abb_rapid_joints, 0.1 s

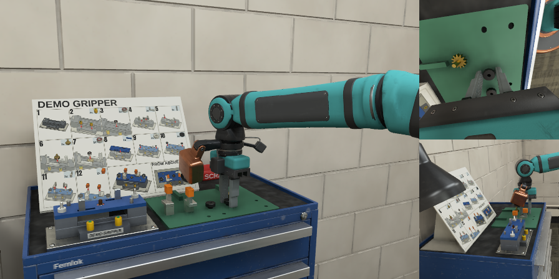R joints -6 -12 109 0 83 -80, 532 46 13, 0 0 -100, -100 8 0, 30. Camera -133 594 323, 79 -58 -18, -59 -81 1
MoveAbsJ [-5.7,-11.8,109.1,-0.2,82.7,-79.8], vmax, fine, tool0;
g_MoveTo 29.7;

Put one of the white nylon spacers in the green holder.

MoveAbsJ [-5.6,-11.9,108.4,-0.2,83.5,-79.8], vmax, fine, tool0;
